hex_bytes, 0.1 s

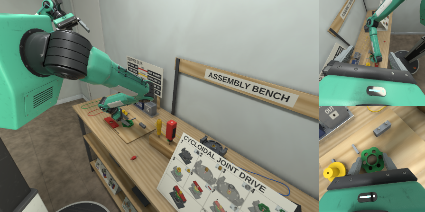R -205 686 956, 62 77 16, 25 0 -97, 65. L -438 118 962, 74 57 -37, -63 37 -68, 110. Base. Camera 721, 2 50 87, 100 -4 0

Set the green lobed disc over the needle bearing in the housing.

7FF7F6803800800800BEE800800800800800800000800800800
